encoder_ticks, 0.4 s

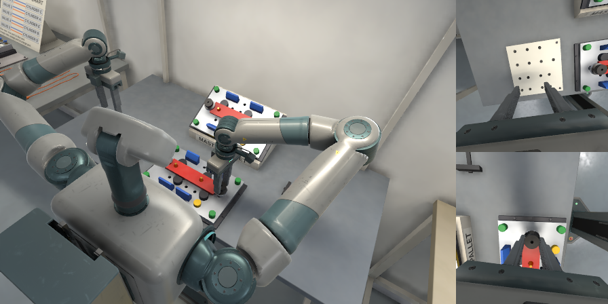R joints 114 19 -103 129 -75 72 22, 399 -25 85, 0 0 -100, -99 11 0, 37. L joints 104 84 -76 121 106 -113 40, 399 492 185, 0 0 -100, 0 -100 0, 66. Torso joints 625. Base. Camera -145 -300 867, 64 31 -71, 52 -85 9
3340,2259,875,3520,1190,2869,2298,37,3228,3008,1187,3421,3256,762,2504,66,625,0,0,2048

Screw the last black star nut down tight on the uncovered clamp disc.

3400,2242,811,3522,1213,2797,2945,0,3228,3008,1187,3421,3256,762,2503,66,625,0,0,2048
